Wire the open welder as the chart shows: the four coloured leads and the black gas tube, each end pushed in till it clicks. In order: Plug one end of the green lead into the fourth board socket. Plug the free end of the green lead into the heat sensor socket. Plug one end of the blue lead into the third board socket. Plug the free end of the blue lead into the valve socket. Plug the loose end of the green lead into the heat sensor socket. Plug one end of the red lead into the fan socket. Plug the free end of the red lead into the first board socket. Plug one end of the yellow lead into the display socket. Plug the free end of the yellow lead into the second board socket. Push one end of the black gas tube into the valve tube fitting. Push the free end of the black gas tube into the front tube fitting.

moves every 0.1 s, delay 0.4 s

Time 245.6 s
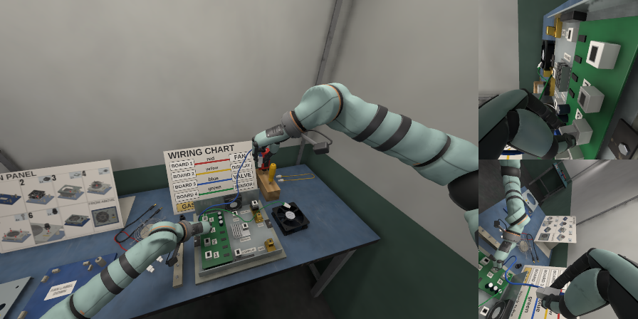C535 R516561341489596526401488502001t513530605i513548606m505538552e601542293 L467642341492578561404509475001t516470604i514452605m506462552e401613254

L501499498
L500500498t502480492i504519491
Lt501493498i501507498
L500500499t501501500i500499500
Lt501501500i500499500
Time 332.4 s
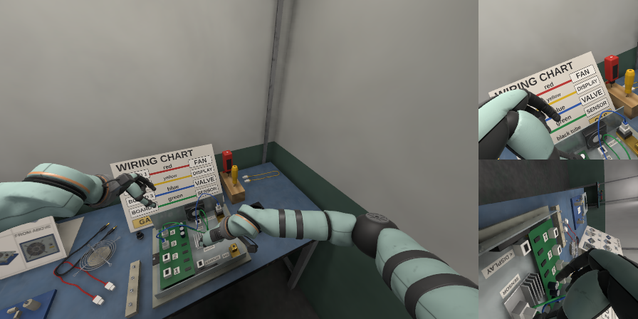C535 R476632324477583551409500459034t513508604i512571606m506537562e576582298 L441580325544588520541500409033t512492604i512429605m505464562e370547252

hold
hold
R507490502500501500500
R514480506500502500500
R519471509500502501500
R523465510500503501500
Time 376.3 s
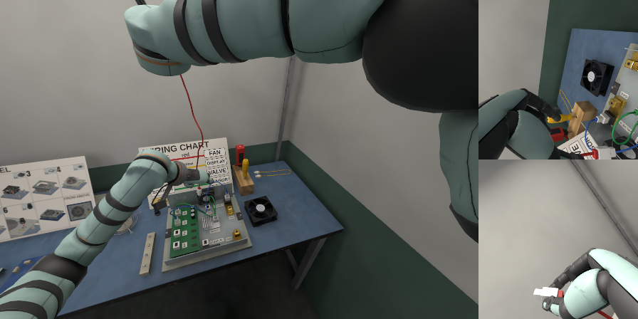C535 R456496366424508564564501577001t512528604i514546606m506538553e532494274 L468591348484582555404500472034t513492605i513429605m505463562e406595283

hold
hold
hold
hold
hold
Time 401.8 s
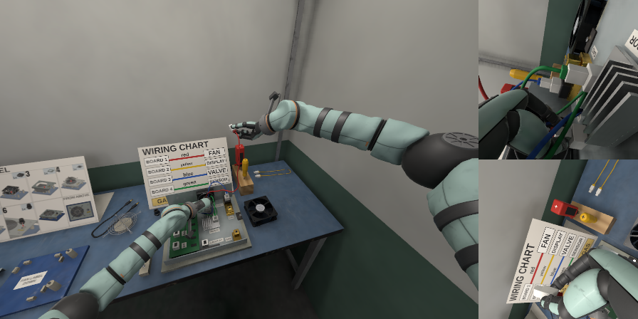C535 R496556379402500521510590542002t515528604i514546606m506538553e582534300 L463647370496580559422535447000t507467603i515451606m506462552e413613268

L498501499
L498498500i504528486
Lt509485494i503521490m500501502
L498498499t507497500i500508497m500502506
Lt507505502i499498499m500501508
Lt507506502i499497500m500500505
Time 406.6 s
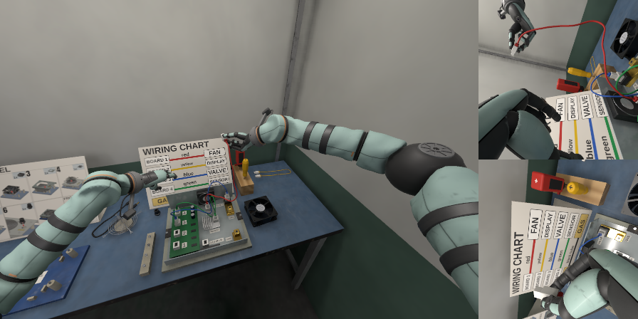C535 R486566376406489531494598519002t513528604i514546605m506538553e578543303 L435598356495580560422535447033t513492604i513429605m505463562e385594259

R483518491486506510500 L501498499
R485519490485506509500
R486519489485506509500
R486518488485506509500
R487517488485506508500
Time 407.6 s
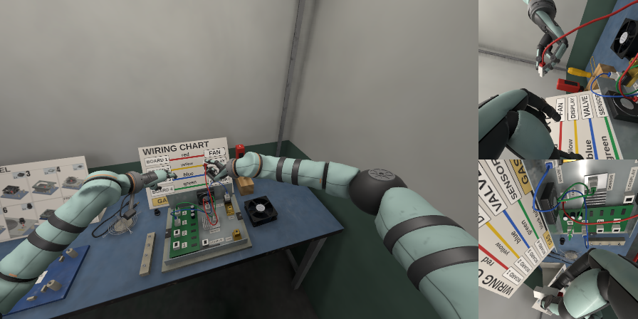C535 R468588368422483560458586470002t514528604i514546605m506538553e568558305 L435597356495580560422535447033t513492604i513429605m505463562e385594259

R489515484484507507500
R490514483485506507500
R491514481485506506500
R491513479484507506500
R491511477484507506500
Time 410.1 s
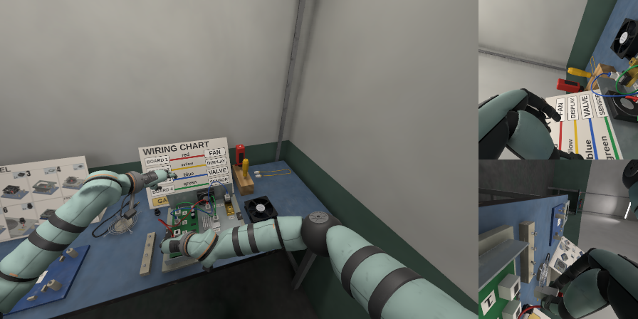C535 R443636324465562570407486466002t514528604i514546605m506538553e547584297 L435597356495580560422535447033t513492604i513429605m505463562e385594260

hold
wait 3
R502497500
hold
R501498499
hold
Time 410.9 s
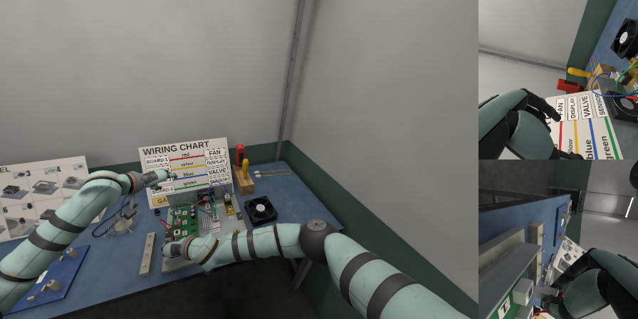C535 R443639324465562570407486466002t514528604i514546605m506538553e547586296 L435597356495580560422535447033t513492604i513429605m505463562e385594260

R500499499499500499500
R498500501498501496500
R497500503498503494500
R498499502498502495500
hold
R501498499500500500500
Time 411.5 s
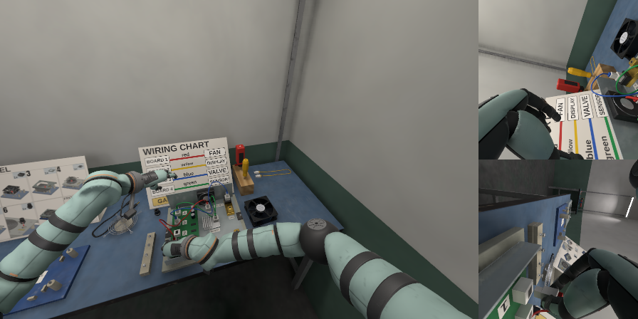C535 R443639324466564569407487467002t514528604i514546605m506538553e545583297 L435597356495580560422535447033t513492604i513429605m505463562e385594260

hold
hold
R502499499
R502499498501501500500
R502500498
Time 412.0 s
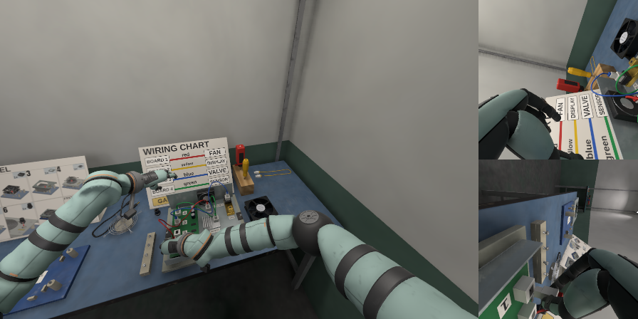C535 R442639325471567569405491469002t514528604i514546605m506538553e543579297 L435597356495580560422535447033t513492604i513429605m505463562e385594260

hold
R501500499
R501501499
R500502499
R500502499
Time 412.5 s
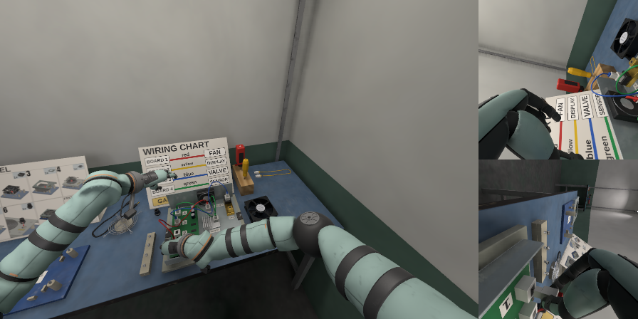C535 R442640325472566570405492470002t514528604i514546605m506538553e543580297 L435597356496580560422535447033t513492604i513429605m505463562e385594260

R501503499
R501504500
hold
hold
hold
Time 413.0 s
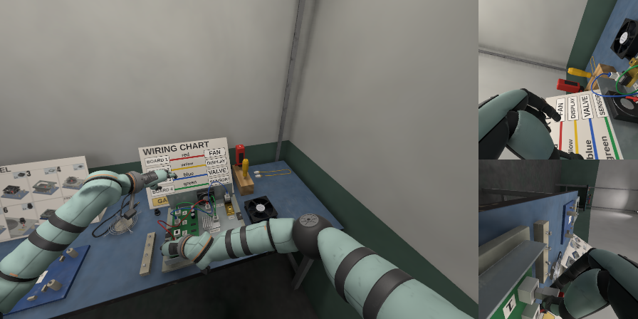C535 R442641325472566570405492470001t512528604i514546605m506538553e542582297 L435597357495580560422535448033t513492604i513429605m505463562e385594260

R501502501
R501500501t506525489
hold
R500501501
R500501500
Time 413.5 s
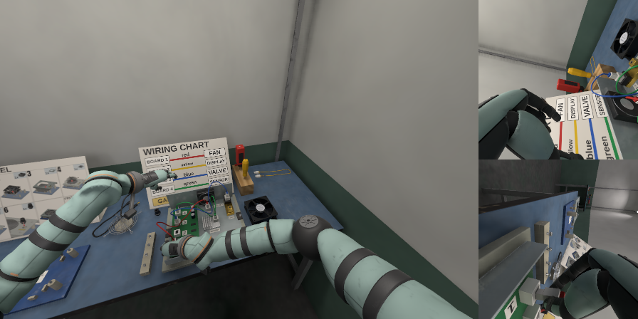C535 R442641325472566570405491470001t510529604i514546605m506538553e542582297 L435597357495580560422535448033t513492604i513429605m505463562e385594260

R499502500
hold
R501502500
R501504500t508525489
R502504500
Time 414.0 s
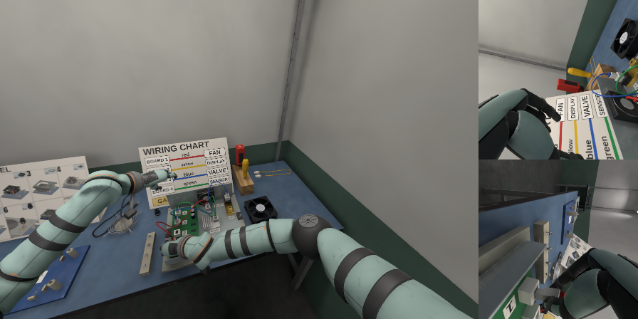C535 R442641325472566570405491470001t511528604i514546605m506538553e542582297 L435597357495580560422535448033t513492604i513429605m505463562e385594260

R502504501
hold
hold
R501501502
R501499501t510525489
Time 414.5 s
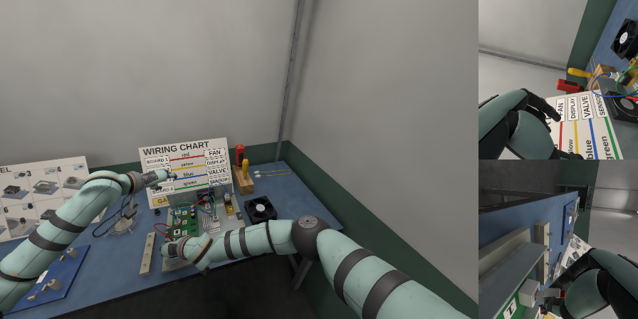C535 R441641325472566570405491470001t510529604i514546605m506538553e542582297 L435597357495580560422535448033t513492604i513429605m505463562e385594260

R501497501
R501496501
R501496499
R501497497
hold
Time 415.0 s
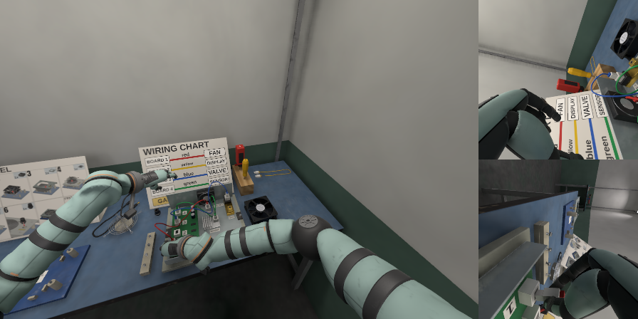C535 R442641325472566570405492470001t511529604i514546605m506538553e542581297 L435598357496580560422535447033t513492604i513429605m505463562e385594260

R501499498
R501500498t501526489i505475487
R500501499
R500502499
R500503498
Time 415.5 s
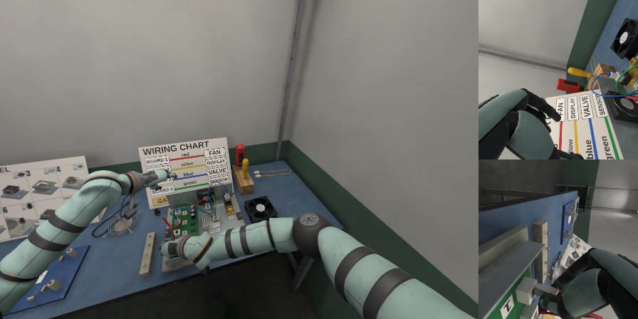C535 R442640325472566570405492470001t517528604i514546605m506538553e543581297 L435597356495580560422535448033t513492604i513429605m505463562e385594260

R500504499
R501505499
hold
Rt504523489i506473485
hold
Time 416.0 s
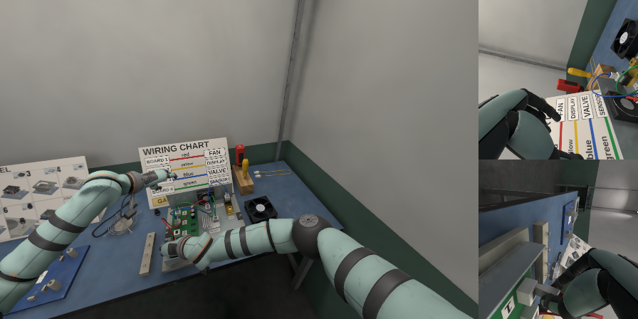C535 R441640325472566570405492470001t515529604i513547606m506538553e542582297 L435597357495580560422535448033t513492604i513429605m505463562e385594260

hold
R502501500
R502499500
R501497500
R502496500500499500500
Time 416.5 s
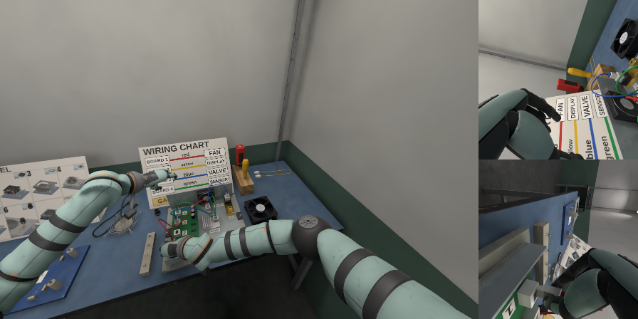C535 R441641325472566570405491470000t513530603i513548606m506538553e542582297 L435597357495580560422535447033t513492604i513429605m505463562e385594260

R504497500501494501500
R506499500501490502500
R505499500501493502500
hold
R501499499500499500500t501523490i506473485
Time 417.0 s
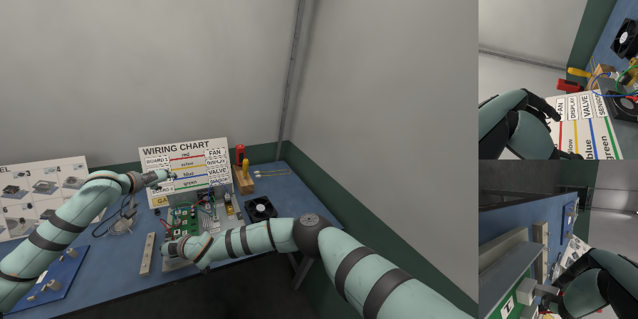C535 R442640325469565569406491466001t515529604i513547606m506538553e544581297 L435597356496580560422535448033t513492604i513429605m505463562e385594260

R501499499
hold
hold
R501498500502499500500t500524490i506473485
R501497500505498500500
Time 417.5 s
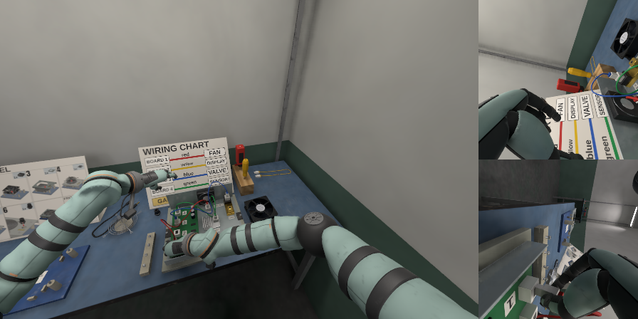C535 R443640325463565567409490460001t516529604i513547606m506538553e545581298 L435597356496580560422535447033t513492604i513429605m505463562e385594260

R501498499506498501500
R500499499505499501500
R500499499503499500500
R501499499
hold
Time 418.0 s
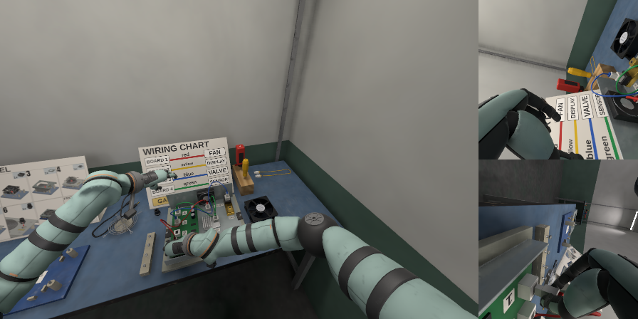C535 R443640325461561570410492457001t515529604i513547606m506538553e546582297 L435597356496580560422535447033t513492604i513429605m505463562e385594260

hold
Rt500524489
R501499498
R500500498
R500500499
R501501499
R501502499
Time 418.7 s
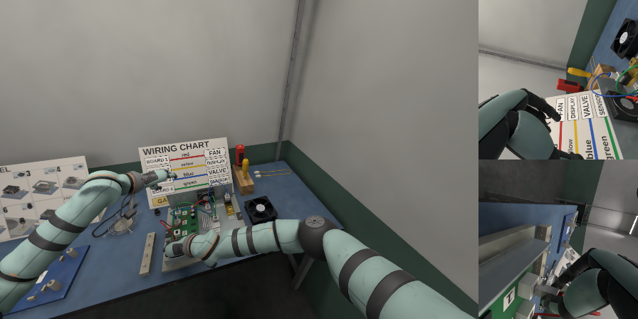C535 R443640325461559571410493456001t515529604i513547605m506538553e546583297 L435597356495580560422535447033t513492604i513429605m505463562e385594260

hold
hold
hold
R501498499500502500500
R501497499500503500500
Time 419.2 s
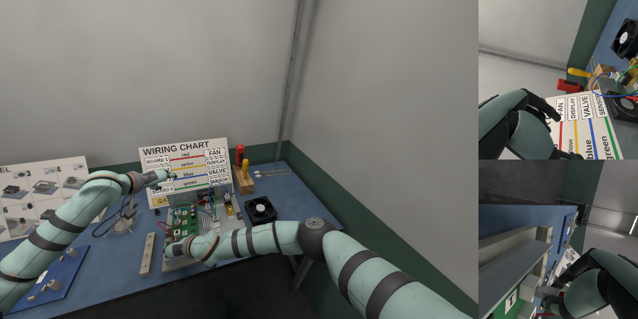C535 R442641325461559571410493456001t512529604i513547606m506538553e546584297 L435597357495580560422535448033t513492604i513429605m505463562e385594260

R501497499501503500500
R501497498501503500500
R501497497500502500500
hold
R501499499
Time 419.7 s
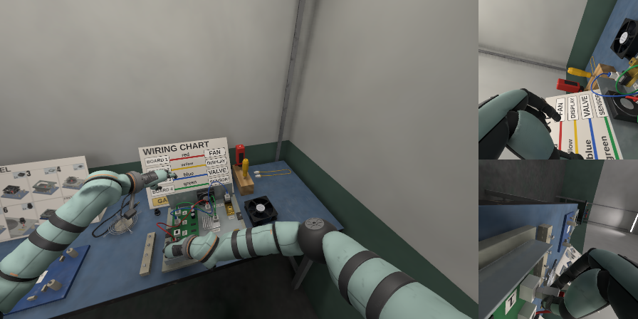C535 R443641325463559572409493459001t512529604i513547605m506538553e546585296 L435598357496580560422535447033t513492604i513429605m505463562e385594260

R501500500
R501501499
R501501499
R501501499
hold
